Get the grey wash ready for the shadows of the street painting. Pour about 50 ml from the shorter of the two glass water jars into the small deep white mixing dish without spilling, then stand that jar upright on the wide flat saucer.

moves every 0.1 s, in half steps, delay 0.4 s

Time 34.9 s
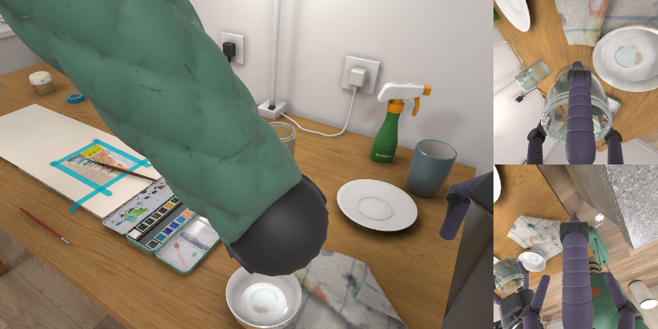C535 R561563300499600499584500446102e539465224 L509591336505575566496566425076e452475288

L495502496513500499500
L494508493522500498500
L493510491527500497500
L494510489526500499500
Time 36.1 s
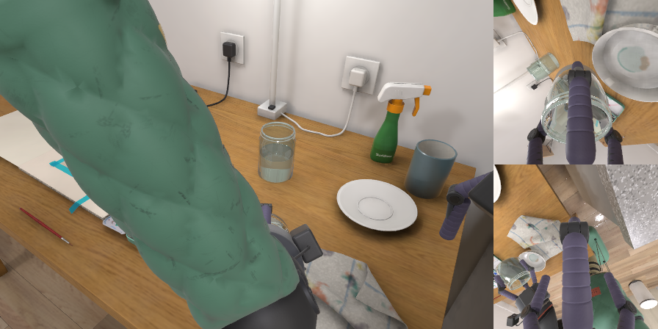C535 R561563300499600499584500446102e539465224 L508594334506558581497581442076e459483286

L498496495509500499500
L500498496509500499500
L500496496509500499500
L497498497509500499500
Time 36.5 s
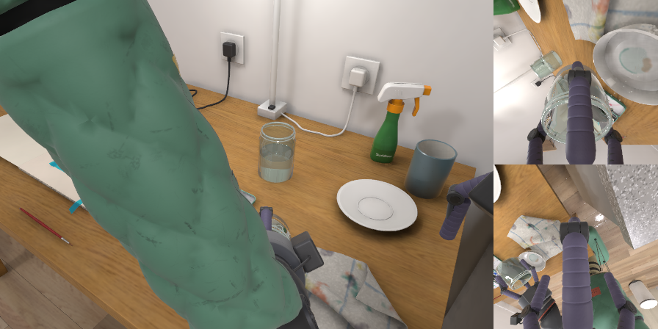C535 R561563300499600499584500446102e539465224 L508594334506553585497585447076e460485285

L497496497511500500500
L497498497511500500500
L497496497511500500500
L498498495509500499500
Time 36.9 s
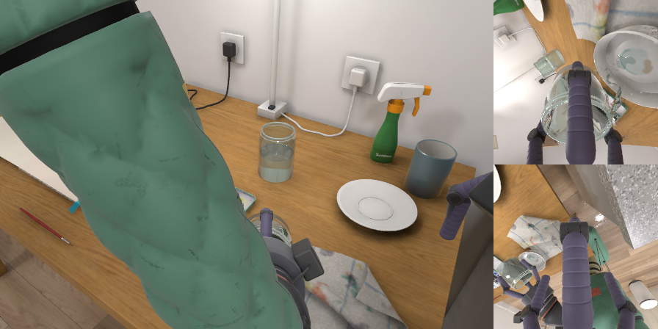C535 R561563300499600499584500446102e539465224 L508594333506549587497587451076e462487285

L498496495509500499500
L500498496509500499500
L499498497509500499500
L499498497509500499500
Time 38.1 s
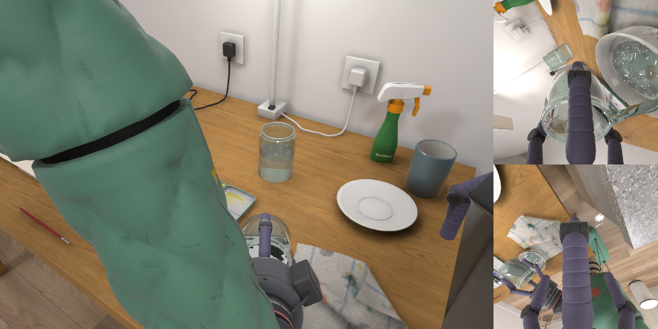C535 R561563300499600499584500446102e539465224 L507595332507534594498594466076e467494284

L499494502487500499500
L500492506478500500500
L497490507471500502500
L498490510465500502500
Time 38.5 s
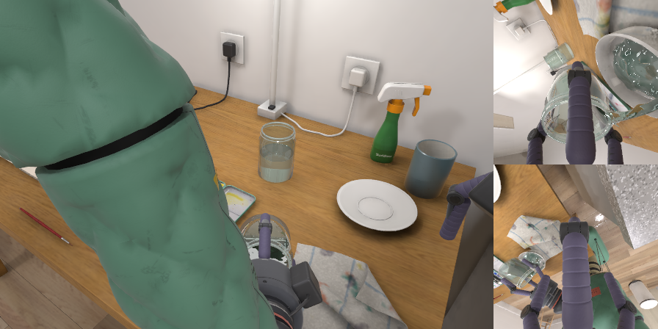C535 R561563300499600499584500446102e539465224 L507595332507535593498594465076e467494284

L499490508463500503500
L499490508463500503500
L501490509465500502500
L500488511471500502500
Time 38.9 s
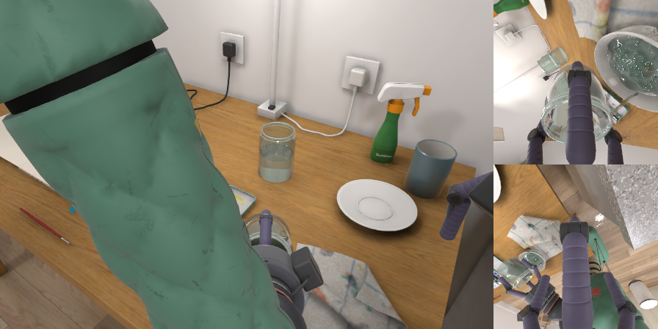C535 R561563300499600499584500446102e539465224 L508594334506552585497586448076e462487285

L499490508478500500500
L499490504487500499500
hold
L498494499
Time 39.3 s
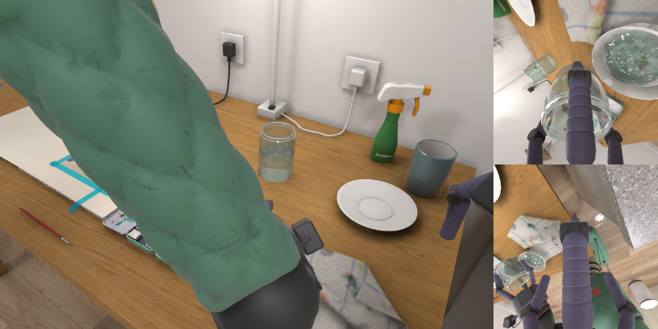C535 R561563300499600499584500446102e539465224 L508593336505568573496573432076e455480287

hold
hold
hold
L499490502497500501500
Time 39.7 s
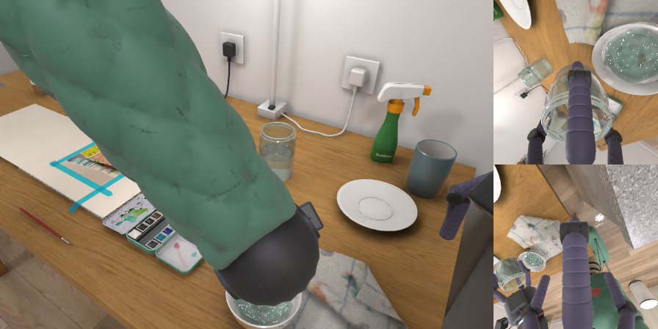C535 R561563300499600499584500446102e539465224 L508593336505571570496571429076e453478288

L500482504493502502500
L504480517486504503500
L508482531479506505500
L511488543470508506500
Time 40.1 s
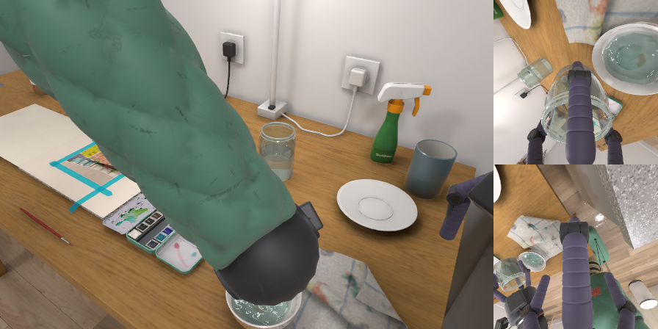C535 R561563300499600499584500446102e539465224 L508592336505571570496570429076e453478288

L514494548466510506500
L512498547461512507500
L513500545461512507500
L513500544459512508500
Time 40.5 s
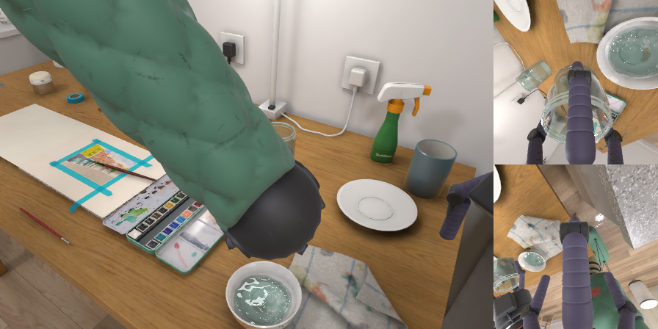C535 R561563300499600499584500446102e539465224 L509590341505579561492561422076e450475290

L514502542459512508500
L514504542459514508500
L513508544459514506500
L514512546461514507500
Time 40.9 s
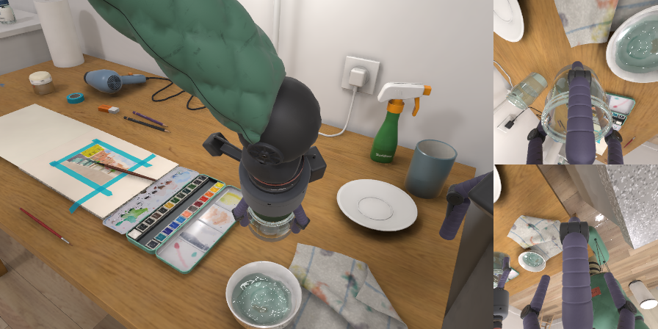C535 R561563300499600499584500446102e539465224 L512591349504591540484540410076e449475298

L516518549462512505500
L516530549468510505500
L516542549478506502500
L512550541489504502500
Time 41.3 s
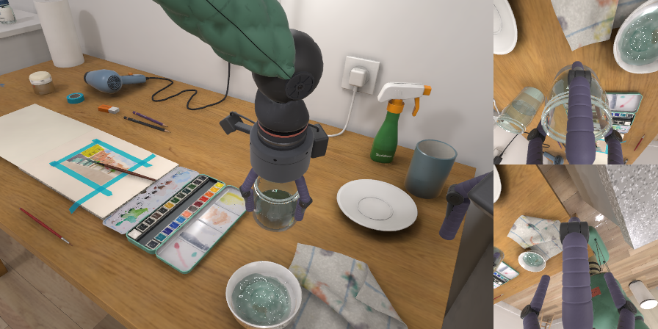C535 R561563300499600499584500446102e539464224 L514593357502599516475516404076e452482307

L508548531
L502540516
L502530507
L499522502
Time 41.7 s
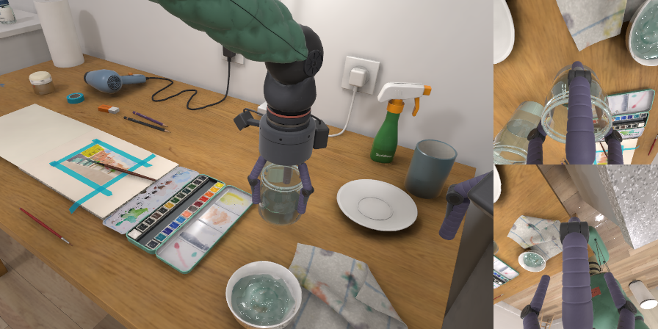C535 R561563300499600499584500446102e539464224 L517600366500600499471499404076e458497315

L498514499
L498508499
hold
L499498497
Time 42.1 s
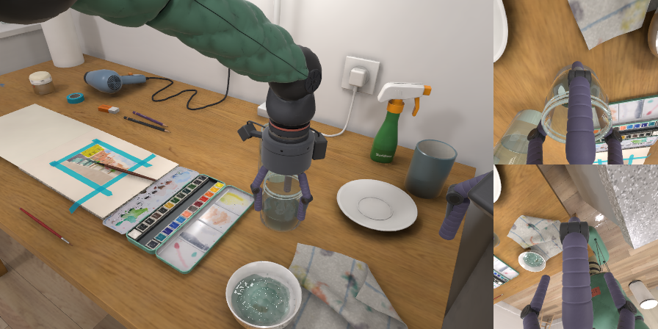C535 R561563300499600499584500446102e539464224 L518608368499600499470499405076e460503316

hold
hold
hold
hold
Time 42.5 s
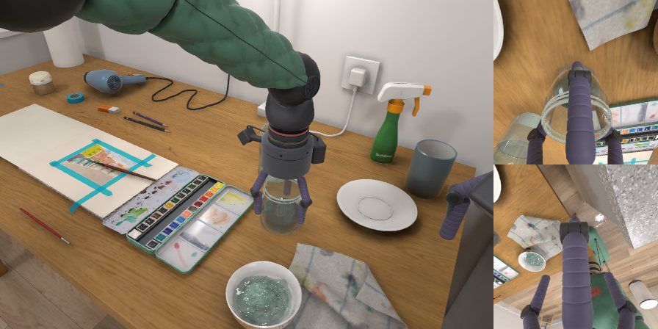C535 R561563300499600499584500446102e539464224 L518608368500600499470499405076e460504317

hold
hold
hold
hold
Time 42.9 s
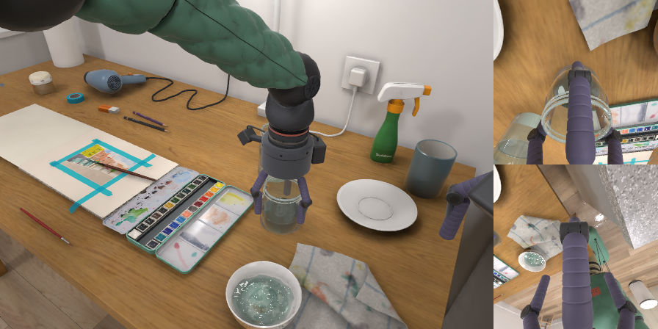C535 R561563300499600499584500446102e539465224 L518608368500600500470500404076e460504317

hold
hold
hold
hold
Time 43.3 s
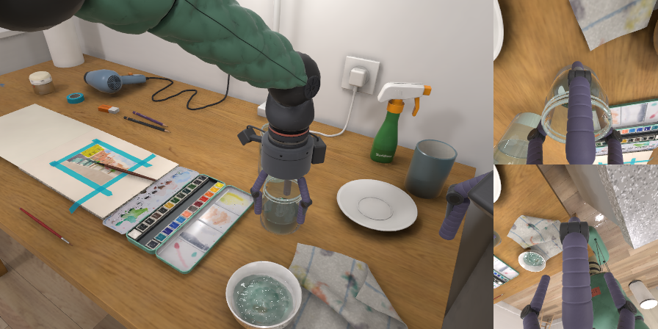C535 R561563300499600499584500446102e539464224 L518608368500600500470500404076e460504317

hold
hold
hold
hold
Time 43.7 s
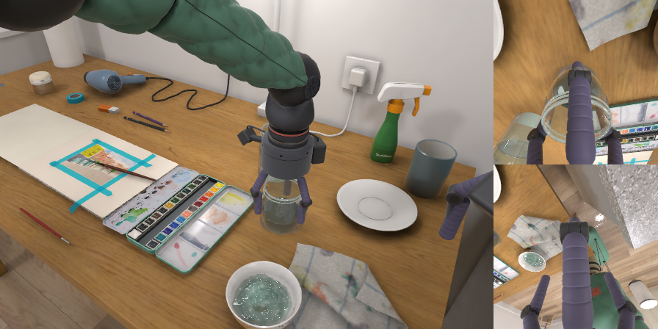C535 R561563300499600499584500446102e539464224 L518608368500600500470500404076e460504317

hold
hold
hold
hold
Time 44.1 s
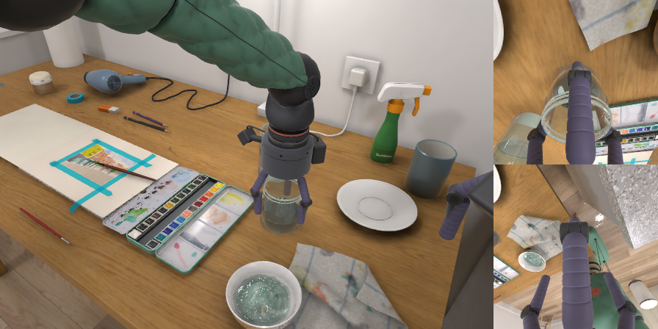C535 R561563300499600499584500446102e539464224 L518608368500600500470500404076e460504317

hold
hold
hold
hold
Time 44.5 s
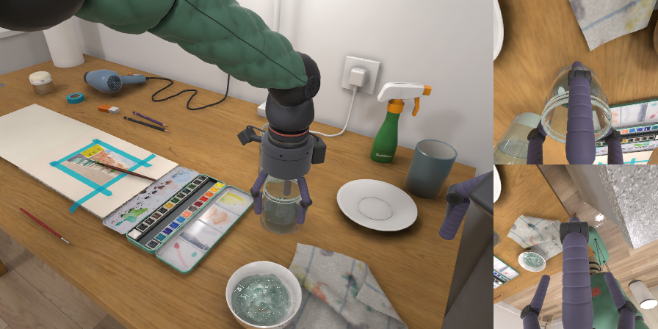C535 R561563300499600499584500446102e539464224 L518608368500600500470500404076e460504317

hold
hold
hold
hold
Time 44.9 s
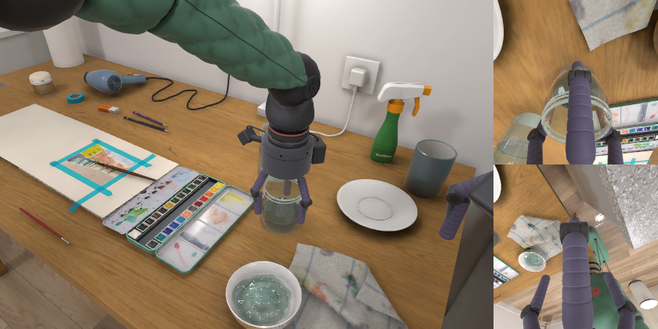C535 R561563300499600499584500446102e539464224 L518608368500600500470500404076e460504317

hold
hold
hold
L499496497
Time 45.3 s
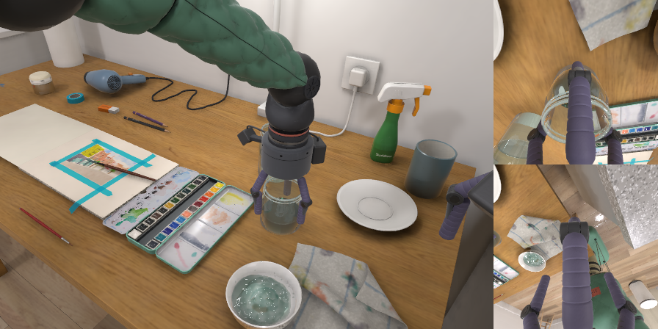C535 R561563300499600499584500446102e539464224 L518608368500600500470500404076e460504317

hold
hold
hold
hold
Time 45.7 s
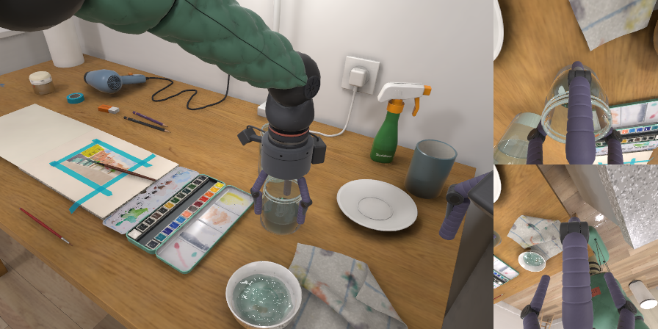C535 R561563300499600499584500446102e539464224 L518608368500600500470500404076e460504317

hold
hold
hold
L498496499500500500526
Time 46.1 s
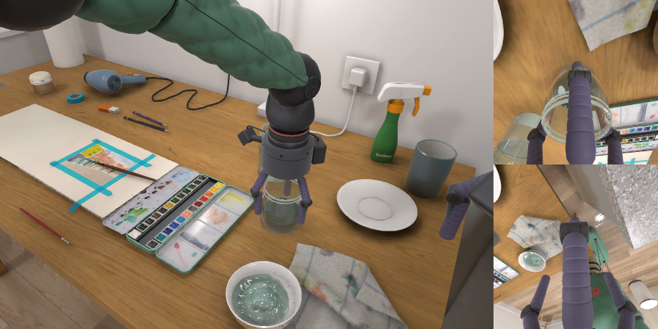C535 R561563300499600499584500446102e539464224 L518608368500600500470499404076e460504317

hold
hold
hold
hold
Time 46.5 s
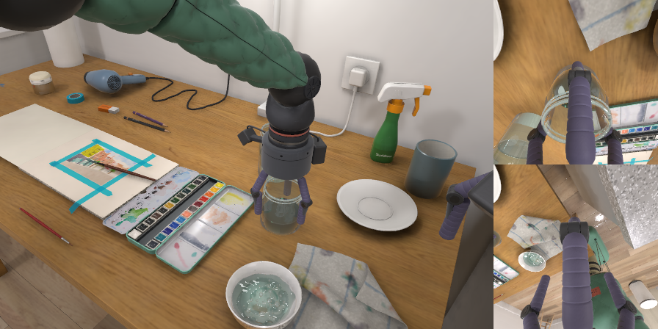C535 R561563300499600499584500446102e539464224 L518608368500600500470499404076e460504317

hold
hold
L499498497503500499500
L498498499505500498500
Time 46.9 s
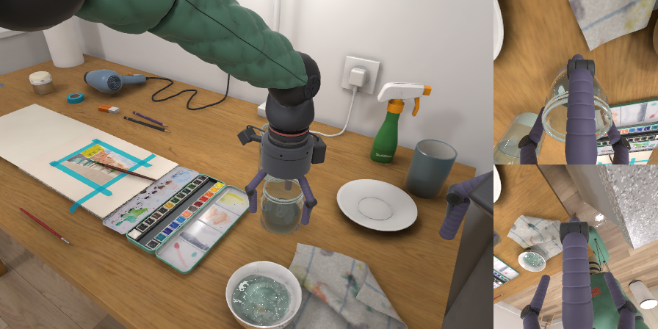C535 R561563300499600499584500446102e539464224 L518608368500600499470499404102e460504317

L497500501512498496500
L499498502522498493500
L499498502529498492500
L501494503534498489500
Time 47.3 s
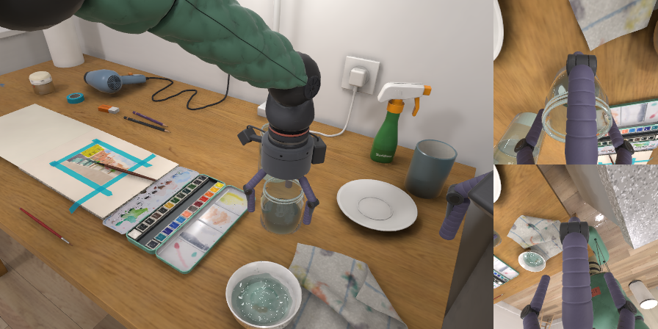C535 R561563300499600499584500446102e539464224 L518608368500600501470501404102e460503317

L501496503534498489500
L502496501534498489500
L502496501527498491500
L503496499520498493500
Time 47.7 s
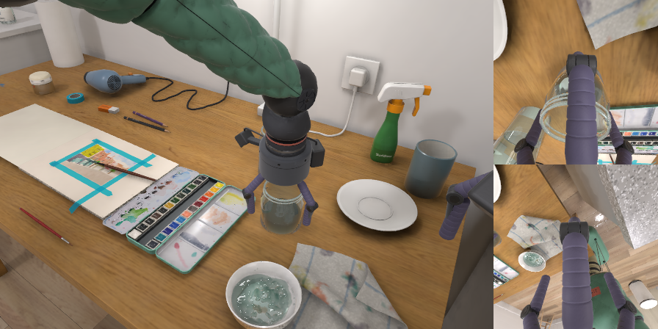C535 R561563300499600499584500446102e539464224 L518608369505598518473519406102e457498314

L500496500512498496500
hold
hold
L499496497500500500460
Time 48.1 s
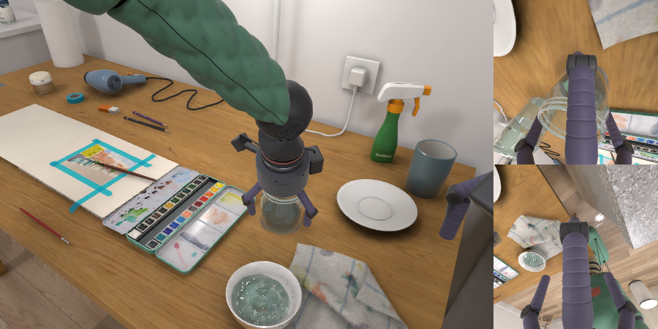C535 R561563300499600499584500446102e539465224 L518608369509594532475534409102e456494312

hold
hold
hold
hold
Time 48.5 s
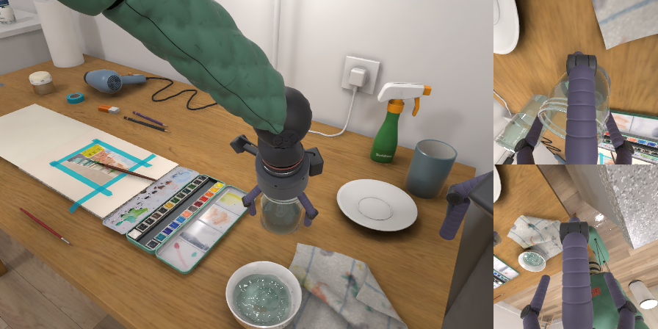C535 R561563300499600499584500446102e539465224 L518608370510593535475536410102e456494311

hold
hold
hold
hold
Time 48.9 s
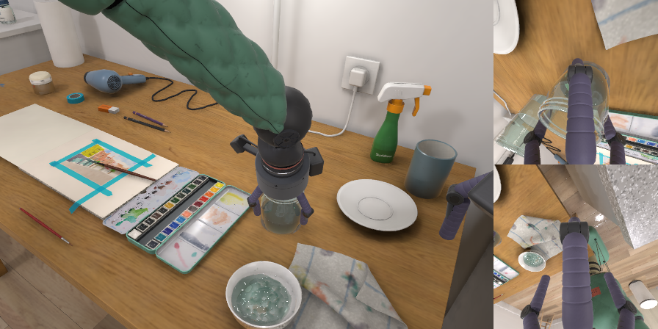C535 R561563300499600499584500446102e539465224 L518608369510593535475536410084e456494311

hold
hold
hold
hold
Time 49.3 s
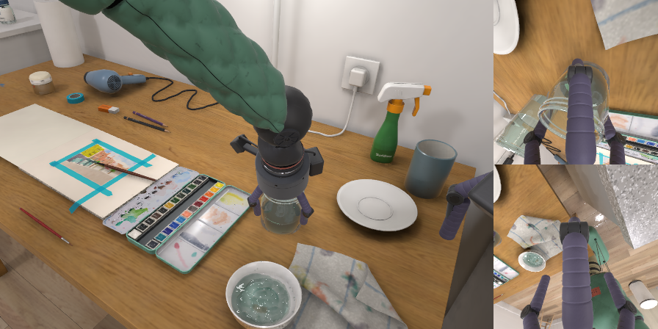C535 R561563300499600499584500446102e539465224 L518608369510593534475536410084e456494311

hold
hold
hold
hold
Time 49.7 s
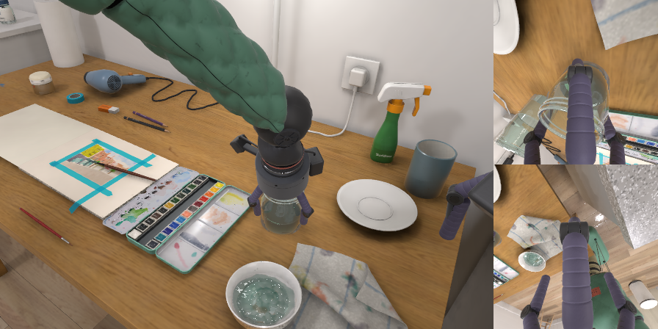C535 R561563300499600499584500446102e539465224 L518608369510593534475536410084e456494311

hold
hold
hold
hold
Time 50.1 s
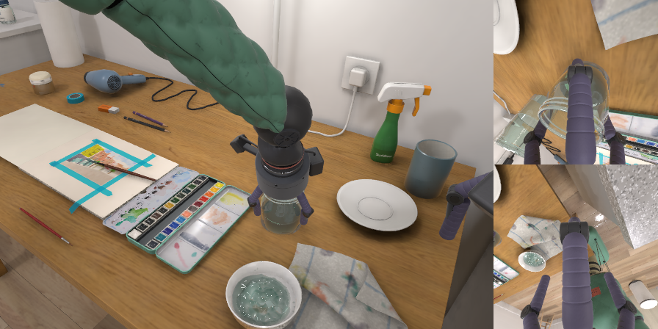C535 R561563300499600499584500446102e539465224 L518608369510593534475536410084e456494311

hold
hold
hold
hold
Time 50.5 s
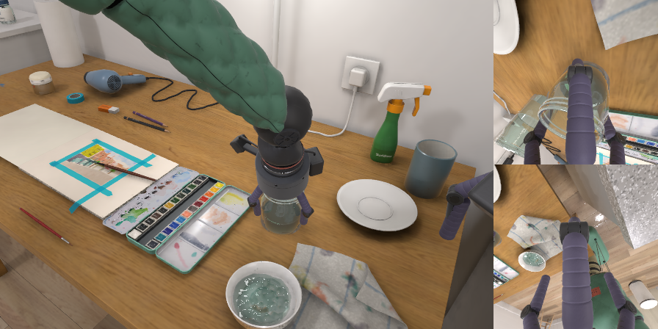C535 R561563300499600499584500446102e539465224 L518608369510593534475536410084e456494311

hold
hold
hold
hold
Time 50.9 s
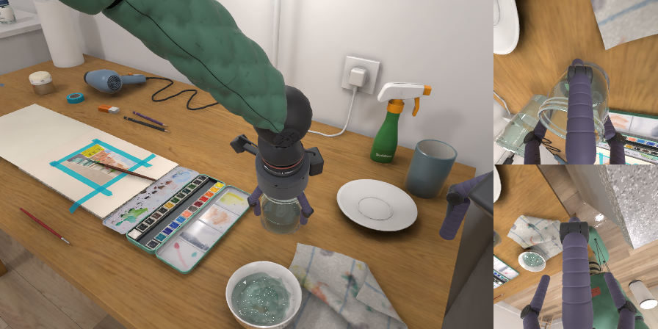C535 R561563300499600499584500446102e539465224 L518608369510593534475536410084e456494311

hold
L498490499
L498478499502502501500
L502456501502506501500
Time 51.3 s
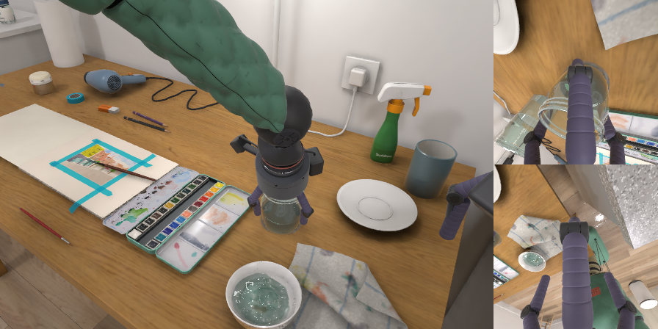C535 R561563300499600499584500446102e539465224 L518608369510593534475536410084e456494311

L513436501500510500500
L539430504500520500500
L567442509498530499500
L587464512500538500500
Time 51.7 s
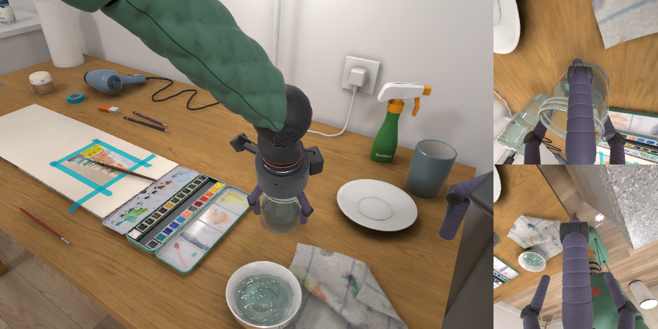C535 R561563300499600499584500446102e539465224 L518606369510593535474536410084e455492311

L593480514500540500500
L596490513500542500500
L597492516501542498500
L601494515501540498500
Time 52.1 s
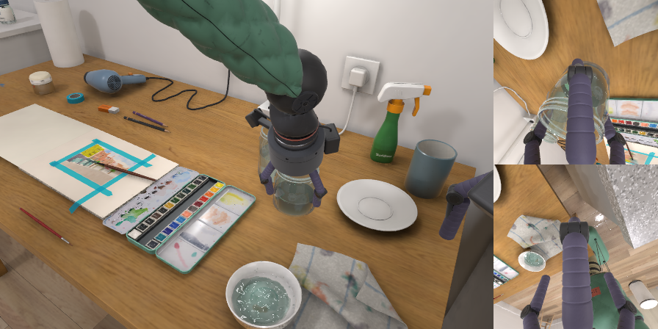C535 R561563300499600499584500446102e539464224 L528596371515594532460535415084e458490309

L603494516501534498500
L598498514500524500500
L587504514500516500500
L569514509
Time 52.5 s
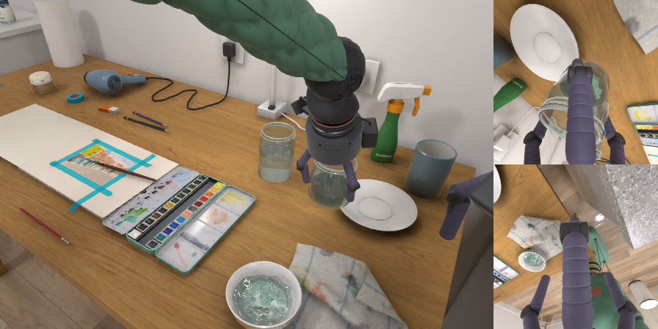C535 R561563300499600499584500446102e539464224 L545595373522594527441535428084e467499310

L551520507
L531522503
L515516501
L504506500
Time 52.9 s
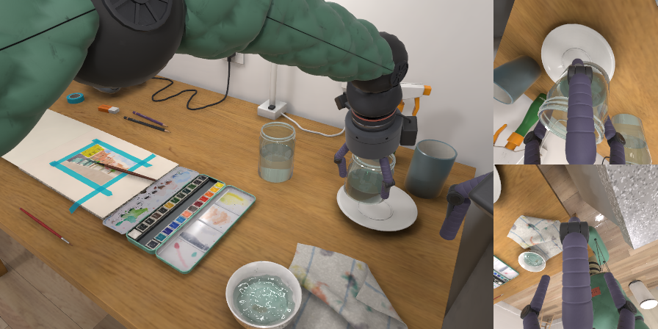C535 R561563300499600499584500446102e539464224 L561597376525594524432534435084e479516309

hold
hold
hold
hold
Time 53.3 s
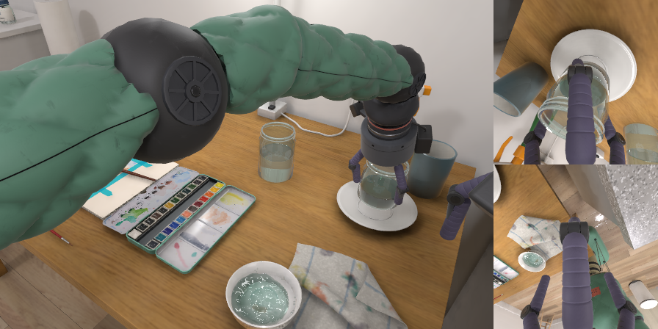C535 R561563300499600499584500446102e539464224 L566601377525594524432535435084e483525307

hold
hold
L493494497
hold
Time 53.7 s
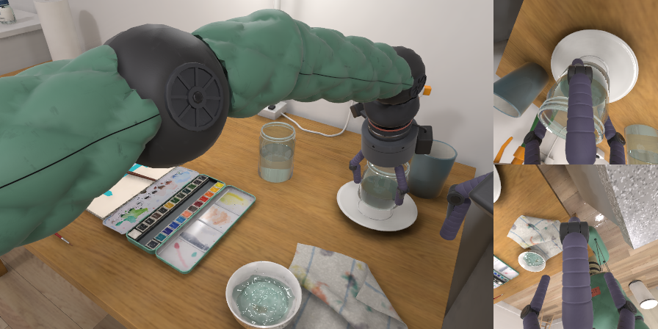C535 R561563300499600499584500446102e539464224 L566601377525594524432535435084e483526307

hold
hold
hold
hold
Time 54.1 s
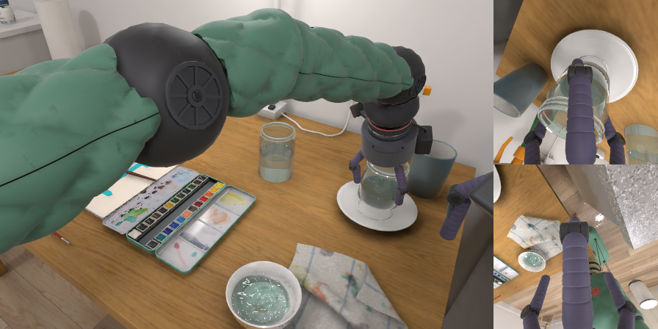C535 R561563300499600499584500446102e539464224 L566600377525594524432535435084e483525307

hold
hold
hold
hold
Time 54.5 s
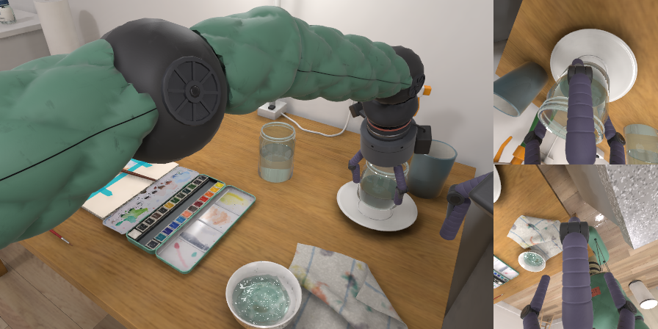C535 R561563300499600499584500446102e539464224 L566601377525594524432535435084e483525307

hold
hold
hold
hold
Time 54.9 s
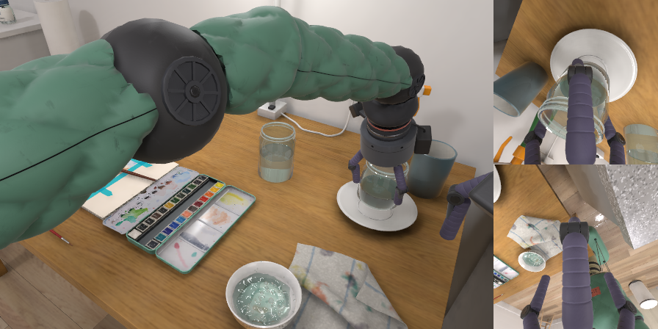C535 R561563300499600499584500446102e539464224 L566601377525594524432535435084e483525307

hold
hold
hold
hold
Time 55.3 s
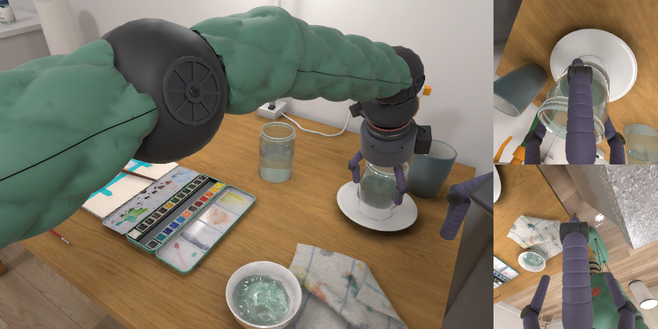C535 R561563300499600499584500446102e539464224 L566601377525594524432535435084e483525307

hold
hold
hold
hold
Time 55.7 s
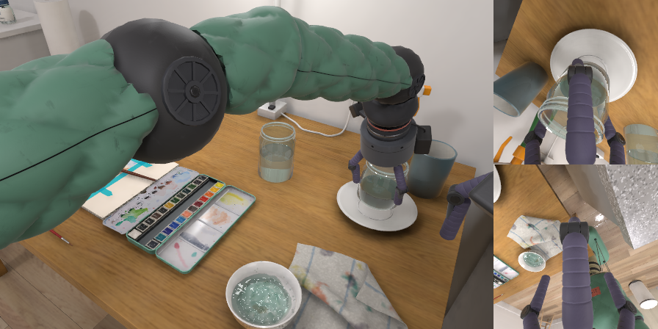C535 R561563300499600499584500446102e539464224 L566601377525594524432535435084e483525307

L497498497
L497502497
L495506496
L495508496501500498500
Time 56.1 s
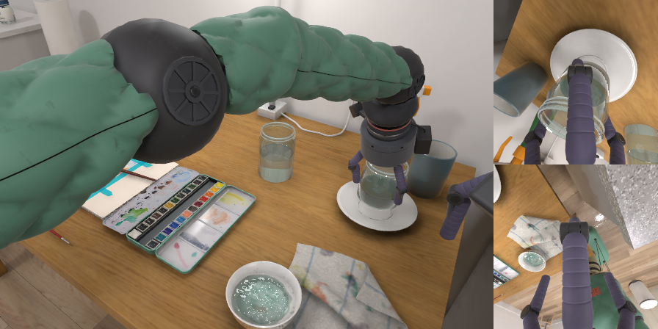C535 R561563300499600499584500446102e539464224 L566601377525594524432535435084e483525307

L495508496
L496508494
L496508494
L495510496
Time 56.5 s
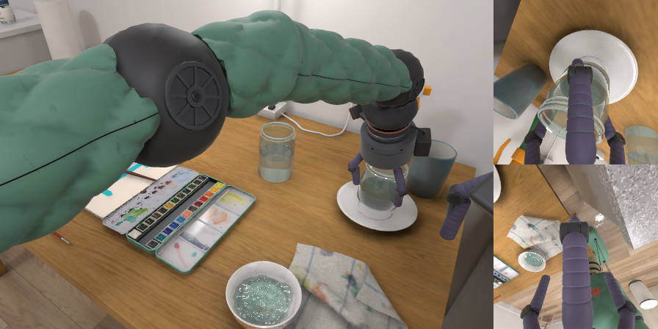C535 R561563300499600499584500446102e539464224 L566602376525594524432535435084e483525307

L497510497
L496510499
L497510497
L496508499
